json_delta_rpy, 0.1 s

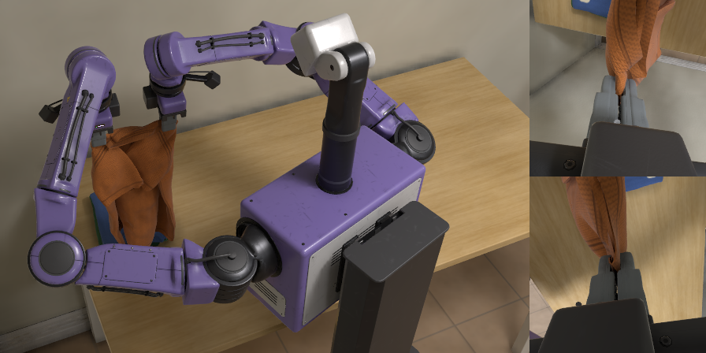R 415 113 450, 23 -10 -97, 90 -35 25, 7. L 468 248 449, 24 -9 -97, -90 35 -26, 7. Base. Camera -578 780 1466, 51 -49 -70, -67 -74 3

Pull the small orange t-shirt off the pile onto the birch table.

{"right": {"position": {"x": -0.3, "y": -0.1, "z": 0.4}, "grip": 0.08}, "left": {"grip": 0.08}}
